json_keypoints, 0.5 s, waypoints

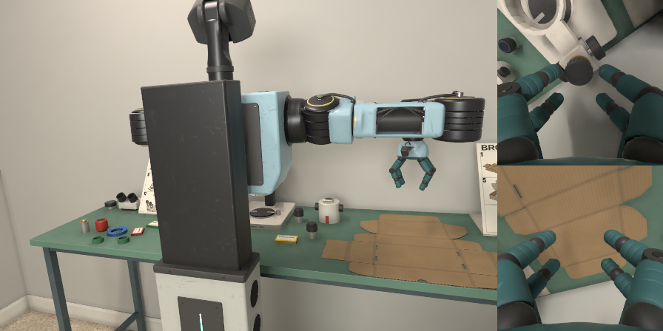R 378 -461 960, 0 0 -100, 34 94 0, 50, tips 19 -33 131, 19 33 131, -19 33 131, -19 -32 131. L 585 53 1013, 0 0 -100, 63 78 0, 39, tips 19 27 131, 19 -28 131, -19 -28 131, -19 27 131. Base. Camera -751 -347 1262, 92 33 -20, 32 -94 -7
{"right": {"points": [378.1, -461.6, 1079.6, 366.6, -494.3, 959.5, 390.0, -428.7, 959.6], "thumb": [18.6, -33.0, 130.8], "index": [18.6, 32.8, 131.1], "middle": [-18.6, 33.1, 130.8], "ring": [-18.6, -32.5, 130.7]}, "left": {"points": [584.4, 52.6, 1132.7, 603.0, 75.8, 1012.8, 566.2, 30.1, 1012.6], "thumb": [19.0, 27.0, 130.6], "index": [18.6, -27.9, 130.7], "middle": [-18.6, -27.7, 130.8], "ring": [-18.6, 27.1, 130.8]}, "base": [0.0, 0.0, 0.000]}

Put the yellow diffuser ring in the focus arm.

{"right": {"points": [378.2, -461.6, 1079.6, 366.8, -494.1, 959.5, 390.2, -428.7, 959.6], "thumb": [18.6, -33.4, 130.7], "index": [18.6, 32.7, 131.1], "middle": [-18.6, 32.8, 130.8], "ring": [-18.6, -33.4, 130.7]}, "left": {"points": [533.2, 69.9, 1159.8, 551.5, 93.0, 1039.9, 515.0, 47.6, 1039.8], "thumb": [19.0, 26.9, 130.6], "index": [18.6, -28.0, 131.1], "middle": [-18.6, -28.0, 130.8], "ring": [-18.6, 27.8, 131.2]}, "base": [0.0, 0.1, 0.000]}
